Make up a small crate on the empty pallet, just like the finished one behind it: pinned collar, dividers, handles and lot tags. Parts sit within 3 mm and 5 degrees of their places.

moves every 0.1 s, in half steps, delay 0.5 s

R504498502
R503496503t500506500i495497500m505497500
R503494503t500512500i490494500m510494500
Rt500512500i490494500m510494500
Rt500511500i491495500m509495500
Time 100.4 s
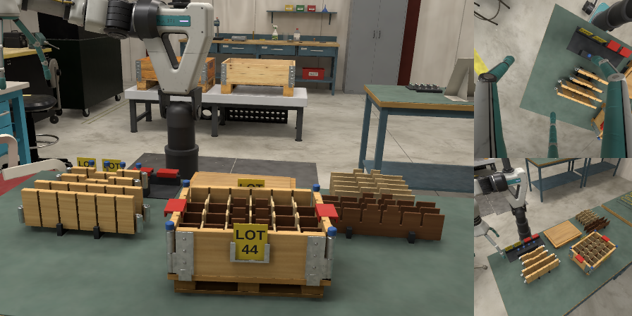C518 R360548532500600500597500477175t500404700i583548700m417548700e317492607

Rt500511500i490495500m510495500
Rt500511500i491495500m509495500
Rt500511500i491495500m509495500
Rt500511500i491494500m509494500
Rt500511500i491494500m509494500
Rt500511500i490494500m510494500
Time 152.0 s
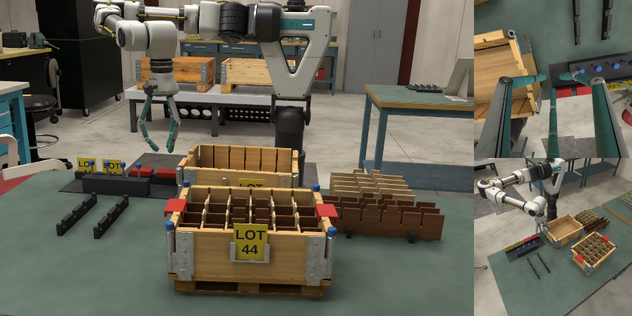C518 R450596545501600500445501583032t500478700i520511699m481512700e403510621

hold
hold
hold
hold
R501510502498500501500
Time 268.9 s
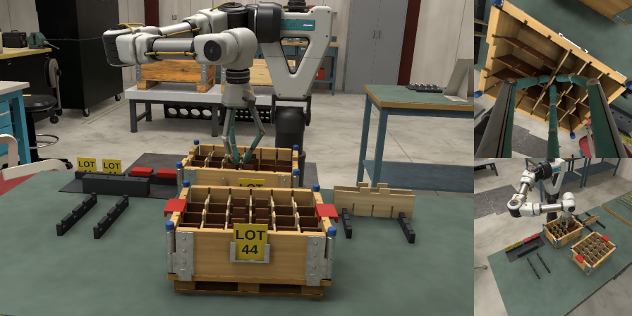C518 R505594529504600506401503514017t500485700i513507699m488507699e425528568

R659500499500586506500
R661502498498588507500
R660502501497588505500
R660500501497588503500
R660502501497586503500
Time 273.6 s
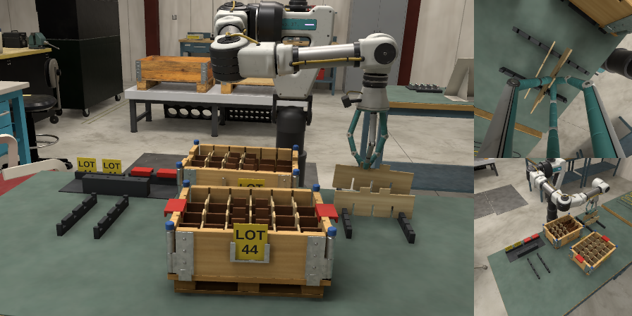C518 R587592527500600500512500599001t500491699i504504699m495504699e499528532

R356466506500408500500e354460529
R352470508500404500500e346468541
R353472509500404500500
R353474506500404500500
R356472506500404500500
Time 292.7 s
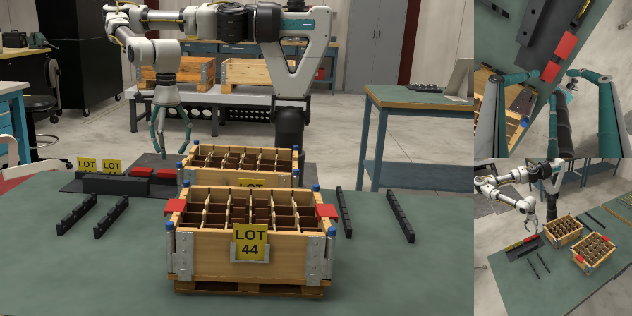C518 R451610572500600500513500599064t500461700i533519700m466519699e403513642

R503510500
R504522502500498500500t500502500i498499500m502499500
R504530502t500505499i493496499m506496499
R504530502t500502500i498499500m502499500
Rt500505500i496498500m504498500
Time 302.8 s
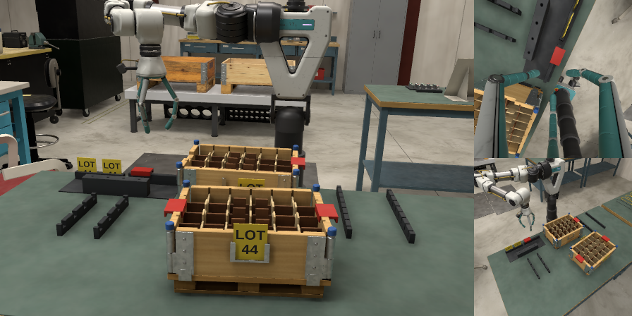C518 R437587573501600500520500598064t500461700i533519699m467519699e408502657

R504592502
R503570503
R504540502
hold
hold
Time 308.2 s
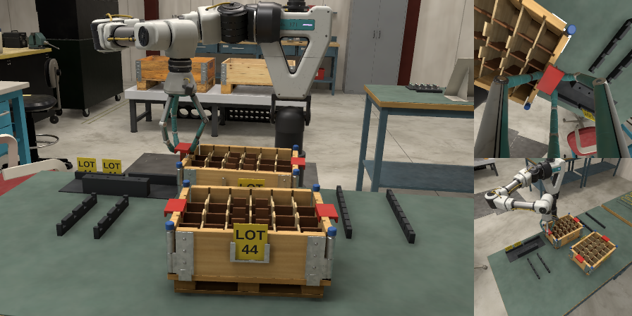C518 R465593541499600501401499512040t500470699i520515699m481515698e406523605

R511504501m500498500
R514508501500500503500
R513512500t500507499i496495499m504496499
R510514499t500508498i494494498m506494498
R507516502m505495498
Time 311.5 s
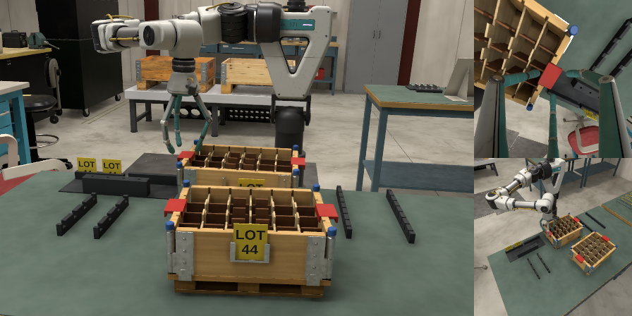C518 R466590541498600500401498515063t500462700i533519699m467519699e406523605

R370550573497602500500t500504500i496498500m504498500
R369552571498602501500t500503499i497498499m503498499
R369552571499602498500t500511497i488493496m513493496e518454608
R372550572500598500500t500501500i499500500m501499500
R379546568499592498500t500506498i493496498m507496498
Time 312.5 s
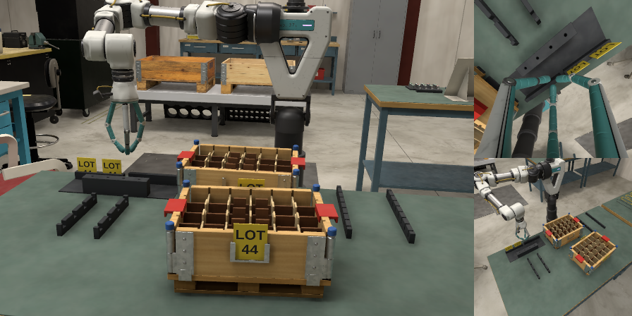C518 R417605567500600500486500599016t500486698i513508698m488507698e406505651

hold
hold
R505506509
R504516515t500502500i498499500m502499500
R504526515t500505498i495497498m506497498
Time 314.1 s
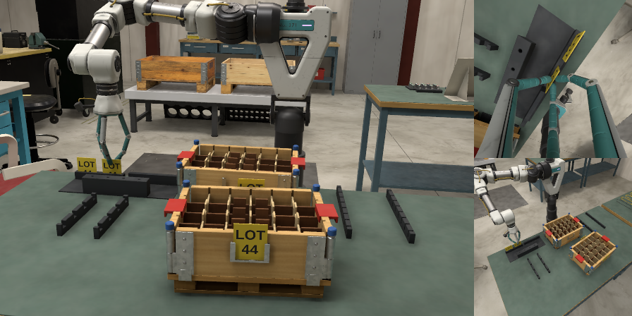C518 R408615574500600499513501599006t500491699i509505699m492504700e407503655

Rt500506498i495497497m507496498
Rt500509496i491494495m511494495
Rt500508497m510494496
R504494502
R504476502
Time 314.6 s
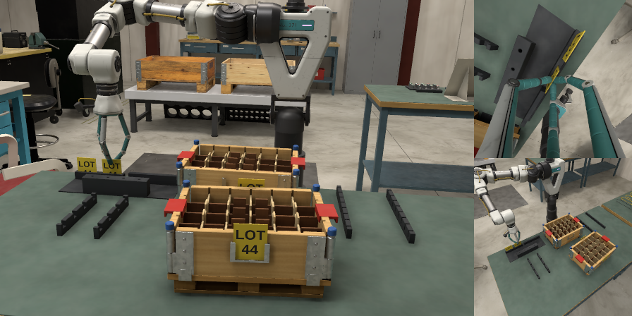C518 R408615574500600499513501599003t500491700i505503700m493504699e407503655

R504450502e506498516
R503416500i491494496
R503390500
R509388498500494500500
R521400490502484499500
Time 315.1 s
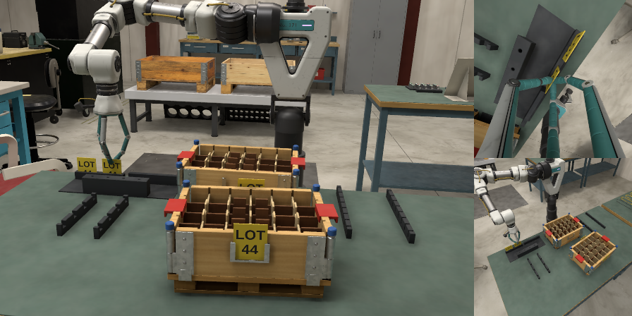C518 R408614574500600500512500599000t500493698i504503699m495503699e407503655

R547420468502458499500
R575436447500430497500
R597450429499408496500
R607460422499398496500
R612466418497394497500
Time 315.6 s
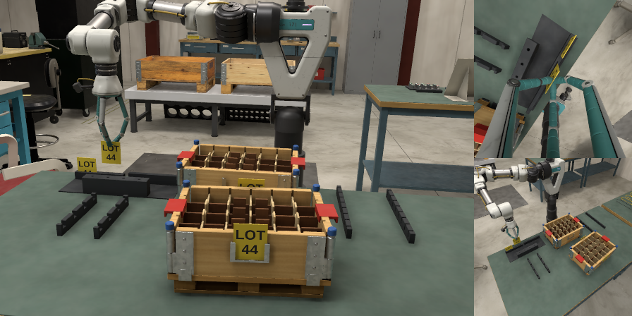C518 R408596574500600499511501599000t500493699i504503699m495503699e409500661

R615468419496392495500
R615468419496392495500
R615466419495392494500
R615468419493392495500e499546372
R615468419492392496500e509538369
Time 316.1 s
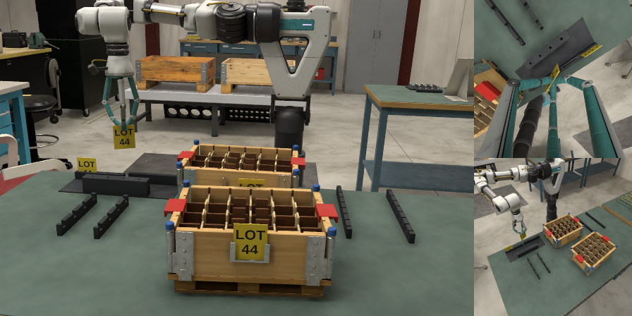C518 R425584562502600499456501590000t500493699i504503699m495503699e405506646

R613468420490392495500e518530370
R614468422490392495500
R613468420489392496500
R614468422489392496500
R615468419487392498500
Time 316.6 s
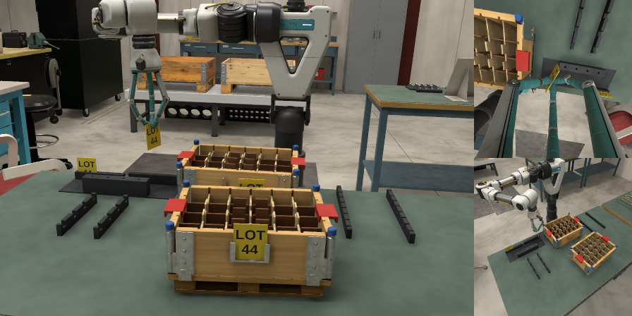C518 R449578544506600499405506532000t500493699i504503699m495503699e403517618

R614468422487392498500
R614468422485392497500
R611472424485394497500
R601482430486404496500
R584498442487420498500
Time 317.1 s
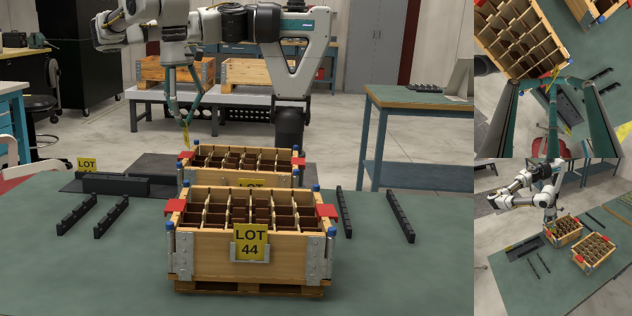C518 R473572526510599499411508454000t500493699i504503699m495503699e411523589

R557526462492448499500
R531550481494472500500
R512564495
R503562500
R501544502
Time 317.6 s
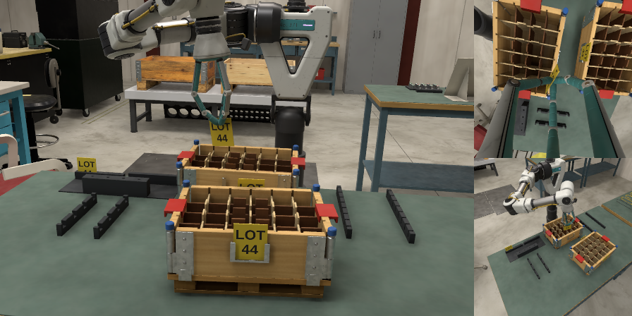C518 R496567510513599499467503405000t500493698i504503699m495503699e426524566

hold
hold
R503498503
hold
hold
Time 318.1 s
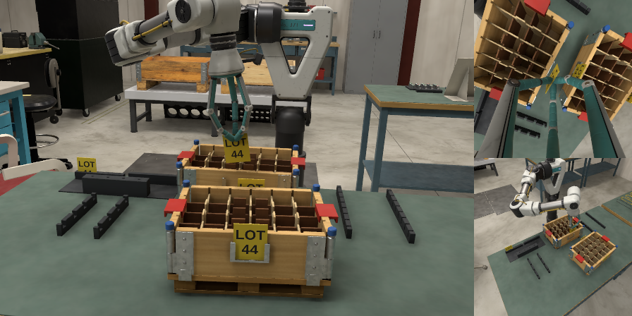C518 R501578506514599498485500401000t500493698i504503699m495503699e427529565

hold
hold
R504498505
hold
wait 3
R502504506498500501500
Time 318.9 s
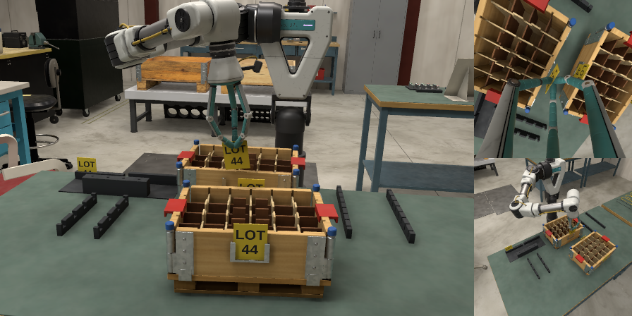C518 R501579506514599498485500401000t500493699i504503699m495503699e427530565

R503512510497502503500
R505520512
R505522512
R502522509499500498500
R501522507499496498500
R497516505497494500500
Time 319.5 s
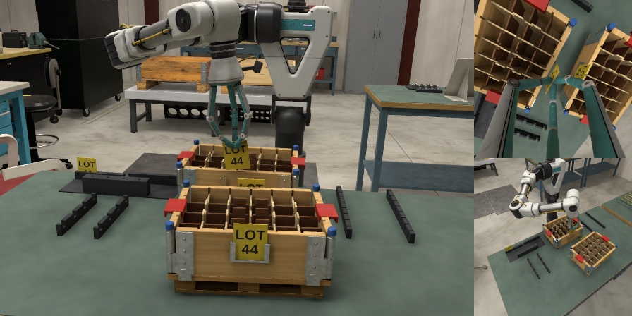C518 R501580507514599497485499401000t500493698i504503699m495503699e427530566

R495510504497492503500
R497506503498492504500
R501504504498494507500
R508506504498496513500
R514510504497500515500
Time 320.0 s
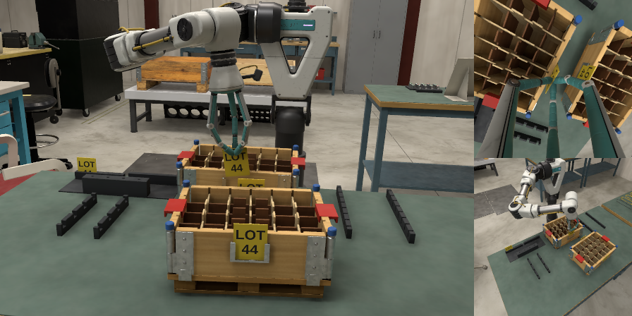C518 R501585508514599496485498401000t500493699i504503699m495503699e426532568

R520512502497504518500
R518512500497506515500
R518512500498504513500
R514512501499502508500
R510508502500502506500
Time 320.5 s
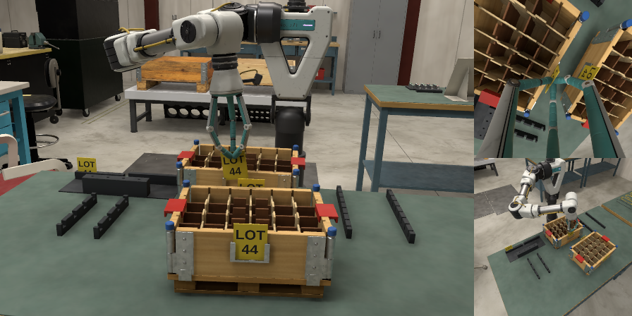C518 R500587508508600495489496401000t500493699i504503699m495503699e427532566

hold
hold
hold
R501506502
R501514502
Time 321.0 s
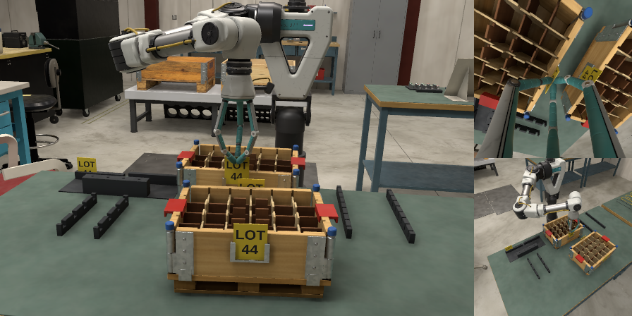C518 R503590508499600494487494401000t500493698i504503699m495503699e431532562

R501520502
R501520502t500505498i493496497m507496497
Rt500502499i498499499m502499499
Rt500499500i501500500m499500500
R504500502t500499500i501500500m499500500
Rt500498500i502501500m498501500
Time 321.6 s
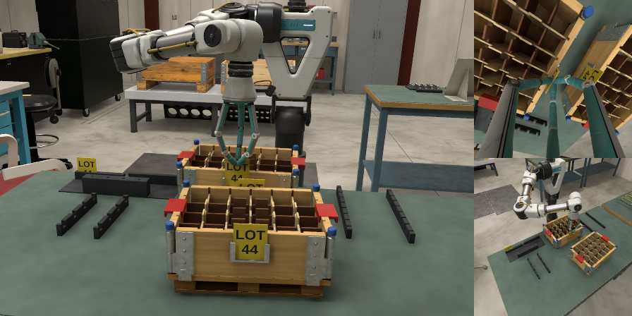C518 R503592508499600494487493401000t500493698i504503699m495503699e431533562

Rt500498500i502501500m498501500
Rt500494500i507504500m494503500
Ri507504500m494503500
hold
Rt500499501
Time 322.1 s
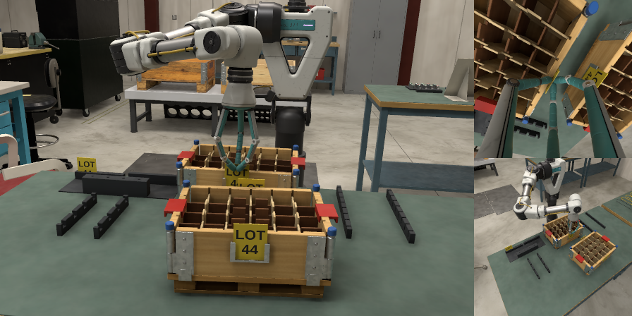C518 R503595508499600494487493401003t500491699i506504699m493504699e431534562

R501492502t500499501m499501501
R501472502
R501450502m499500500
R500432503500502500500
R492430509500508500500t500497500i503501500m498501500
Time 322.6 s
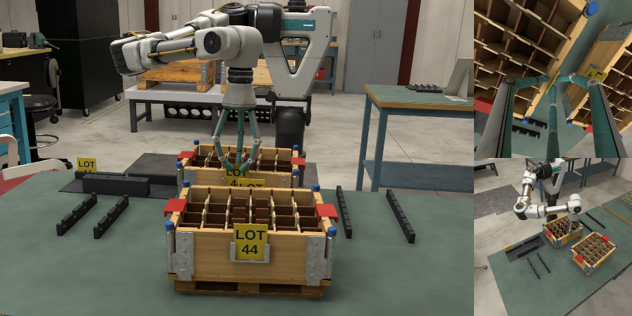C518 R503595508499600494487493401018t500485699i513508699m487508699e431534562

R465446524500530497500
R432470544500554497500m498501500
R400496564500578494500e421492598
R380514575500594494500e410494626
R370524581502604493500e411492643
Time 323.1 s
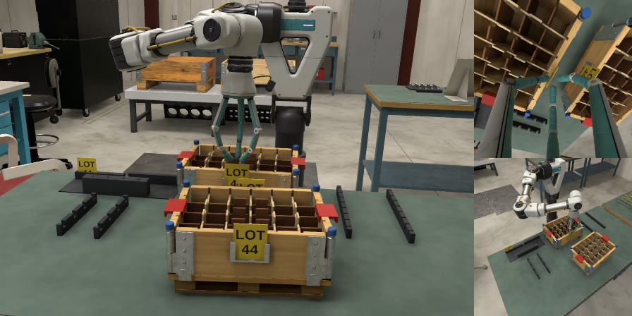C518 R502585508499600493485493401020t500483700i514509699m486508699e431530561

R370528584503606495500e421488648
R368528583503606495500e430480656
R368528583502606496500
R368528583502608496500
R370528584502608496500
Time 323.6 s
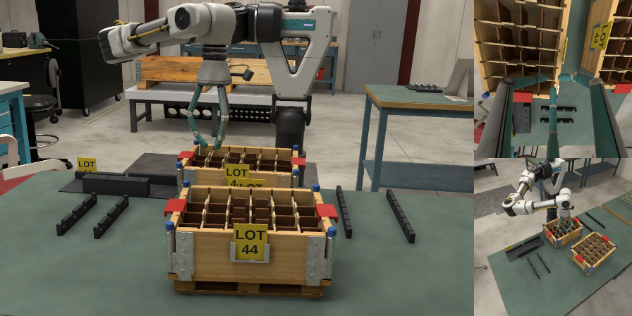C518 R482584520499600494436495423025t500481700i516510699m484509699e416528581

R368526583502606496500
R368526583502606496500
R367526581503606497500
R367528581503606497500
R368528583502606499500
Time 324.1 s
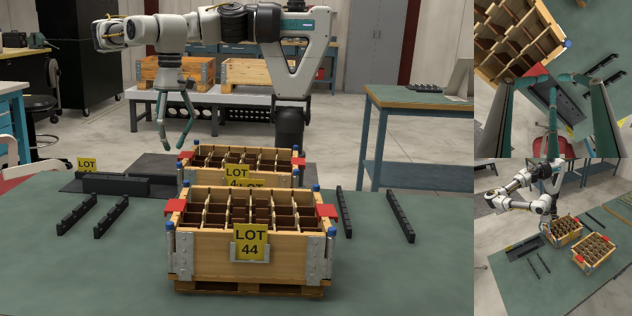C518 R453591538500600496400499491025t500481700i516510699m484509699e404522614

R367528584502606499500
R367528584502606499500e520454583
R368528583502606499500e520464570
R373530579503602500500
R382530574503596500500
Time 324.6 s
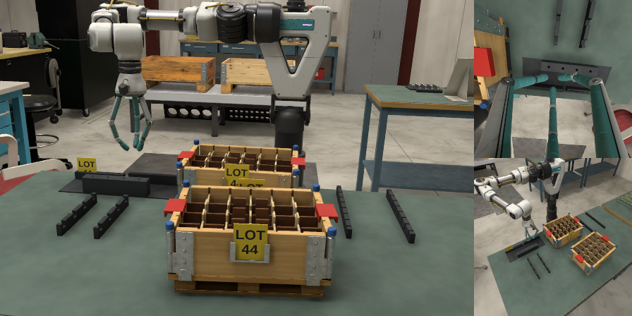C518 R425597555500600498423501564025t500481700i516510699m484509699e404509641

R407532560501574502500
R436530541501552502500
R465520524500528503500
hold
R500502503
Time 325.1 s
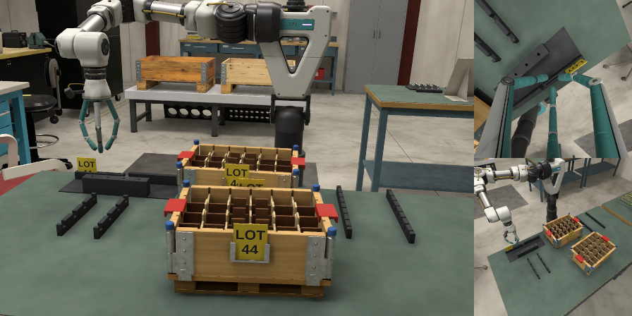C518 R397604571501600500489500599025t500481700i516510699m484509699e407501655

hold
R504498499500500500500
hold
R503504500
R503516500
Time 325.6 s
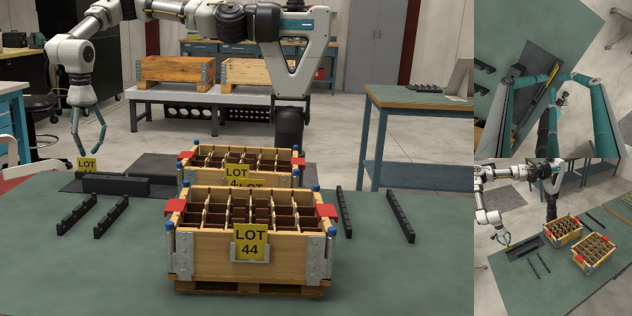C518 R388608577500600500512500599025t500481700i516510699m484509699e408499657

R504526499t500502500i498499500m502499500
R503530497t500506498i493496498m507496498
R503524500t500505500i497498500m504498500
R501514502t500504501i497498501m503498501
Rt500503501i498499501m502499501
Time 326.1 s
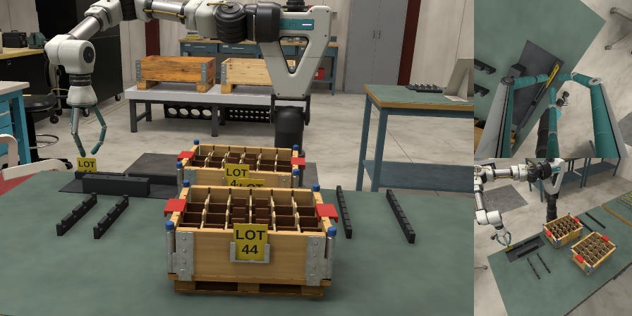C518 R388610577500600500513500599025t500481700i516510699m484509699e408500656

Rt500505500i496498500m504498500
Rt500506500i496497500m505497500
Rt500505500i496498500
Rt500505500i496498500m504497500
Rt500500499i496497500m500500499
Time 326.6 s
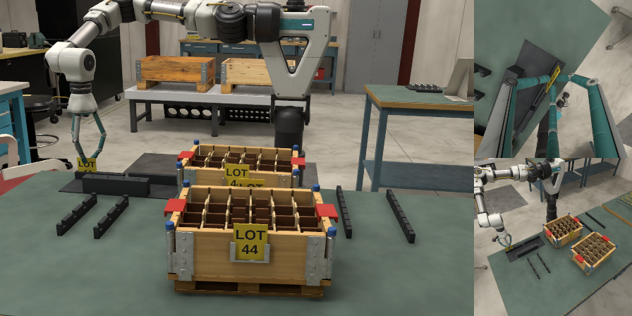C518 R388615576500600500513500599012t500488700i511506699m489506700e407501654

Ri496497500m500500499
Rt500505498i497498498m504497498
Rt500511497i494496496m510494496
Rt500512497i492494496m512493496
Ri491493496m510492496
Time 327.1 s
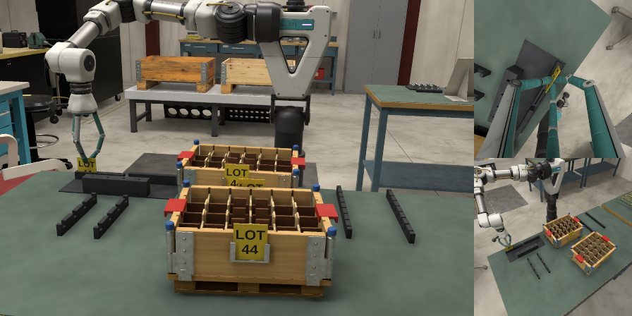C518 R388615576500600500512500599002t500493700i506505700m493504700e407501654

Rt500509497i491492496
R503486500
R503464500
R504438502
R507418502e509490523
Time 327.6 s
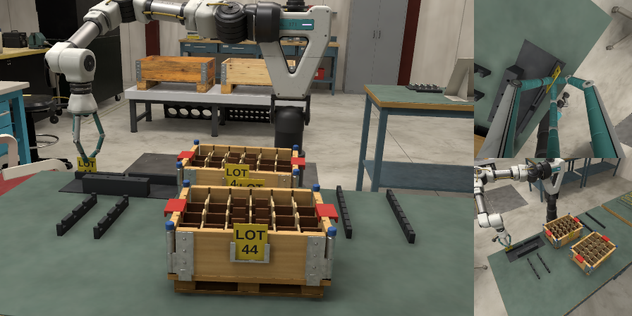C518 R388615576500600500512500599000t500494700i505504699m495504699e407501654

R527410501
R560414496501500502500
R597424494500500503500m509491496
R627434489501500504500
R646440489501502504500e502496506
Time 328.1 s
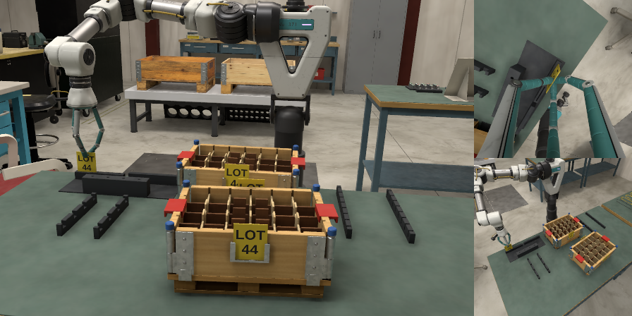C518 R388607576500600500513500599000t500494700i505504699m495504699e408499657

R653446489501502504500i491493496m510493496e496504495
R654448487e490512485
R654448487500500503500e484520466
R653448489500500503500e479532450
R654450490500500506500
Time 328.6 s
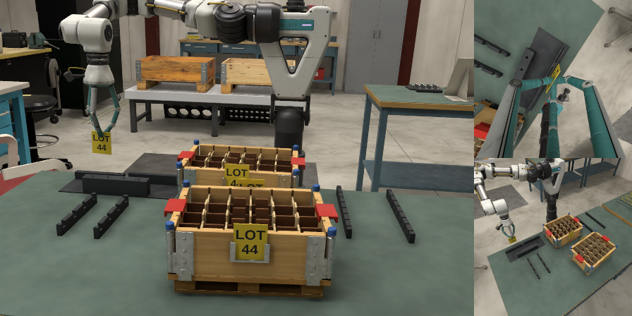C518 R407591575497600500513501599000t500494700i505504699m495504699e410495661

R656450489
R656450489501502504500
R654448487501502504500
R654448487e498590290
R654450487500502503500e528562267
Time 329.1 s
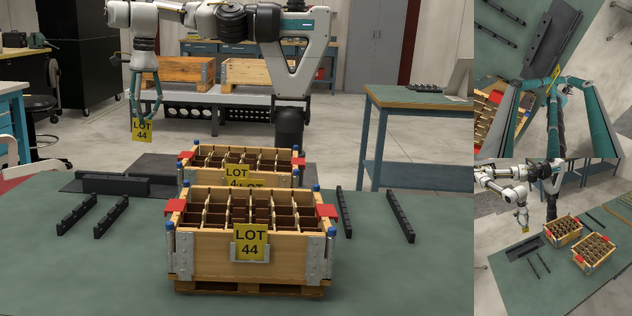C518 R439580572494600499513502599000t500494700i505504699m496504699e407501653

R656448489501502504500e553512259
R657448490500500506500e576458268
R657446490500500506500
R648454492500500506500e606378331
R637464494501502504500e607360375
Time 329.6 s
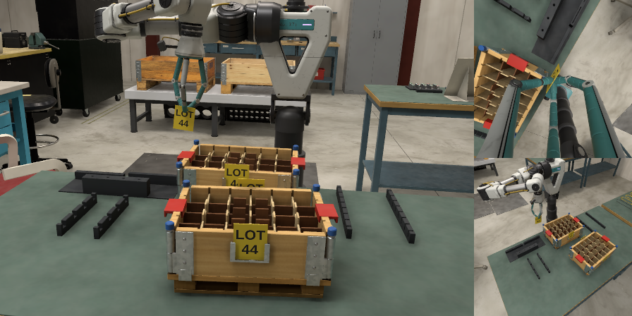C518 R471570569491600498514503599000t500494700i505504699m496504699e404519612

R607488496e584378426
R571520500500502500500e553442458
R535554502
R511582501
R504590502
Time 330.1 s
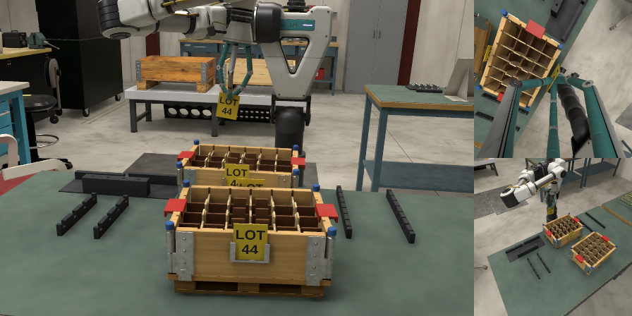C518 R503560566486599498514504599000t500494700i505504699m496504699e426502565

R503584503
R504560502
R504534502
hold
hold
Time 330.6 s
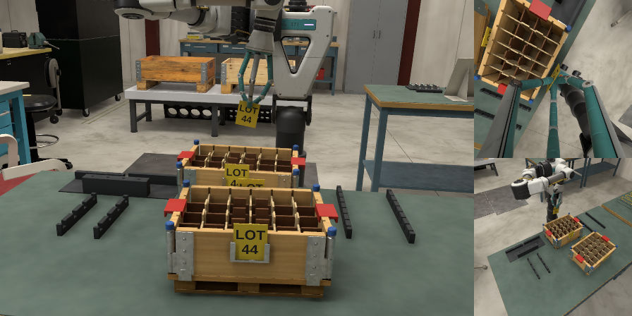C518 R511571566485599498515504599000t500494700i505504699m496504699e434499558

Rm510492495
hold
hold
R502506499499502498500
R500514494495502497500
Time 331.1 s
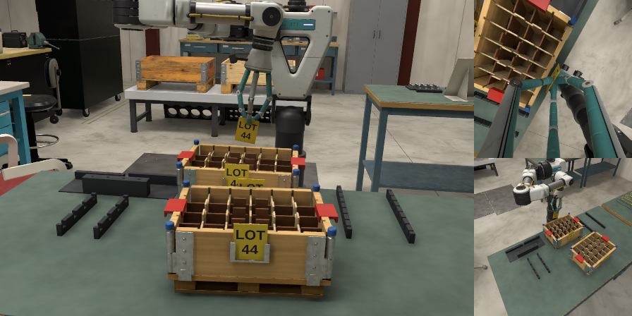C518 R511580566486599498515504599000t500494700i505504699m496504699e434505557

R501520492
R501522492
R502524493500500500500
R503522497502498499500
R507516499502494499500
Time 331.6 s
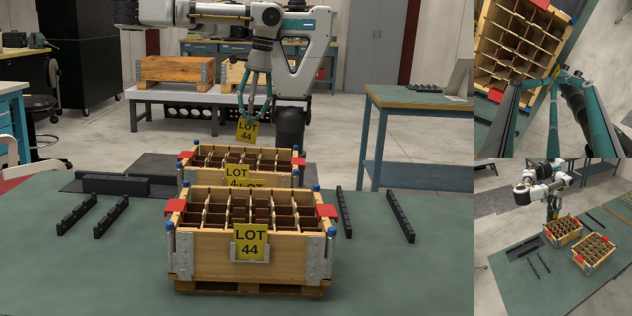C518 R511581565487599497516505599000t500494700i505504699m496504699e434505557

R510510499502492499500
R510506499502492496500
R506504498502494493500
R497506500501496489500
R491510502501500486500i490494496m509491496
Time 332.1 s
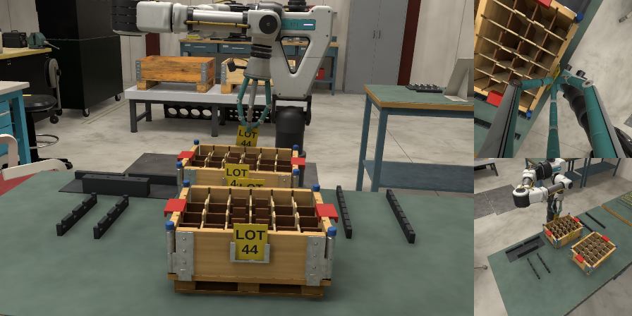C518 R511586564488599497515505599000t500494700i505504699m496504699e433509558

R487512503501504483500
R486514502503504485500
R487514503502504487500m510493495
R491512502501502492500
R497508503
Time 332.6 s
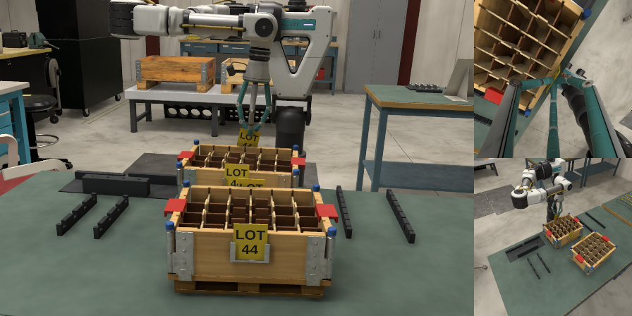C518 R512587563494600498511503599000t500494700i505504699m496504699e428511562

hold
hold
hold
R503506503
R503514503
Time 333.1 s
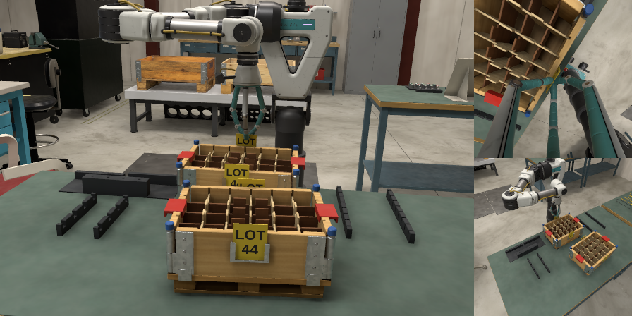C518 R509591564502600499514501599000t500494700i505504699m496504699e420514572

R503520503
R503518500t500507498i493495497m507494497
R503512500t500502499i498498499m503498499
Rt500499500i501500500m499500500
R503502503t500499500i501501500m499501500
R503500503t500498500i502501500m498501500e491494511
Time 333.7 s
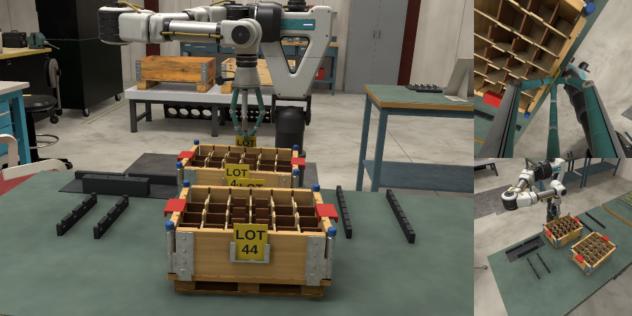C518 R509592564502600499514501599000t500494700i505504699m496504699e420516572

Rt500498500i502501500m498501500
Rt500494500i505502500m495502500
Rt500492500i507503500m493503500
Rm494502500
Ri503501500
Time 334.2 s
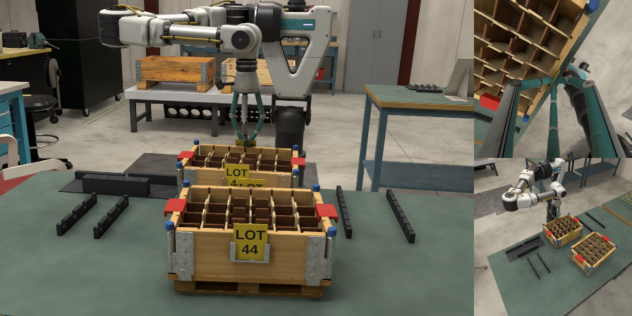C518 R509595564502600499514501599003t500492700i506505700m494505700e420516572

R504494502
R504480502
R504458502
R503428500
R501402502t500498500i502501500m498501500
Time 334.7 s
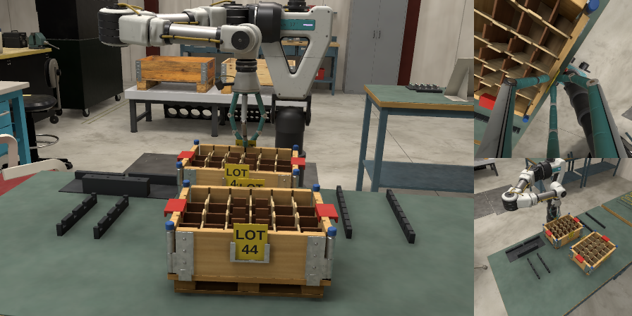C518 R509595564503600499514501599019t500484700i514509700m487508700e420516572

R503384503t500493500i507504500m493504500
R503376503t500488500i511506500m489506500e494436515
R504376502t500488500i511506500m489506500e496438514
R504382502e499440514
R504402505
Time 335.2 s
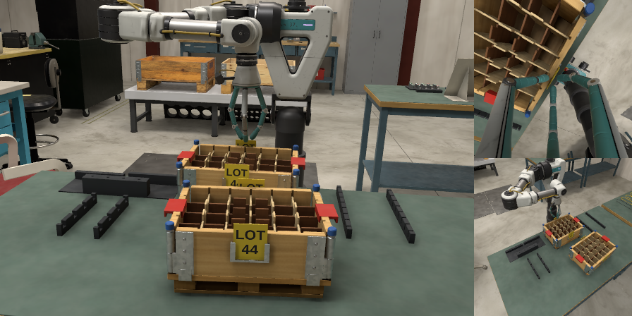C518 R509587564503600499514501599020t500483700i514508700m486508700e420511572

R503426503
R503456503
hold
hold
hold
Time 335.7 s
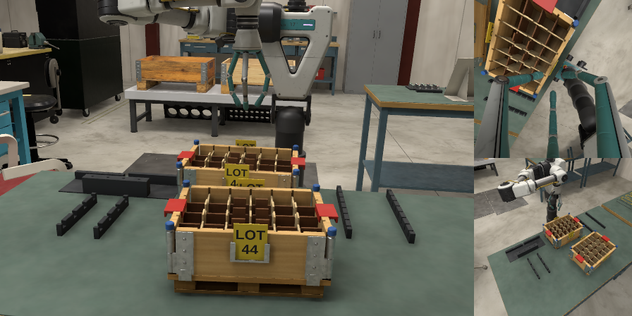C518 R509562564503600499514501599049t500469700i527516700m473516700e421498573

hold
hold
hold
hold
hold
